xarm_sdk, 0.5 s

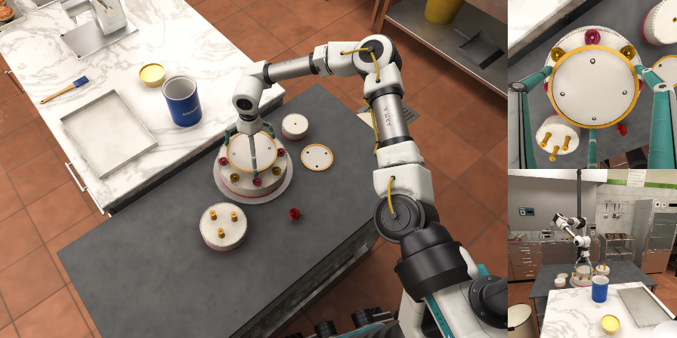R 232 -705 126, 0 0 -100, -79 62 0, 174, tips 0 -92 199, 83 48 199, -80 47 199. Base. Camera 398 22 1258, -12 -50 -86, -96 28 -3
arm.set_servo_cartesian([232.2, -704.6, 126.4, -180.0, 0.0, -128.2])
arm.set_gripper_position(845)
arm.move_thumb(0.0, -91.5, 198.7)
arm.move_index(82.6, 47.9, 198.7)
arm.move_middle(-80.3, 46.9, 198.5)
base.move(0.0, 0.0, 0.0)

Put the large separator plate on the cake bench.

arm.set_servo_cartesian([231.4, -706.0, 146.9, -180.0, 0.1, -128.2])
arm.set_gripper_position(760)
arm.move_thumb(0.0, -77.4, 201.9)
arm.move_index(62.7, 36.4, 204.0)
arm.move_middle(-63.1, 36.6, 203.9)
base.move(0.1, -0.1, 0.0)
